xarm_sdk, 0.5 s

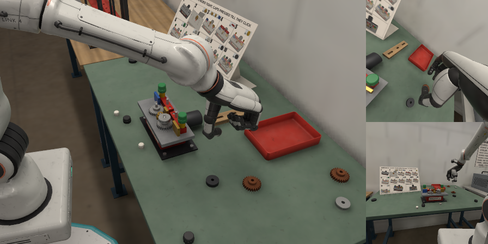R 632 -24 147, 1 -2 -100, 97 25 0, 28, tips 23 32 155, 23 100 157, 9 62 105, -14 57 94, -31 55 85. Base. Camera 358 -676 755, 17 75 -64, 98 -22 0
arm.set_servo_cartesian([632.0, -23.8, 147.1, 180.0, 1.4, 104.5])
arm.set_gripper_position(174)
arm.move_thumb(23.2, 31.9, 154.6)
arm.move_index(23.3, 100.3, 156.5)
arm.move_middle(9.1, 62.0, 104.9)
arm.move_ring(-14.2, 56.7, 93.8)
arm.move_little(-30.6, 55.4, 84.6)
base.move(0.0, 0.0, 0.0)

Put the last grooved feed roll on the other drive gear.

arm.set_servo_cartesian([728.2, -98.6, 120.5, 179.5, 1.1, 92.9])
arm.set_gripper_position(173)
arm.move_thumb(22.8, 32.4, 154.6)
arm.move_index(22.9, 100.3, 156.5)
arm.move_middle(9.2, 62.0, 105.0)
arm.move_ring(-14.3, 56.7, 94.0)
arm.move_little(-30.3, 55.4, 84.6)
base.move(-0.1, -0.1, 0.0)
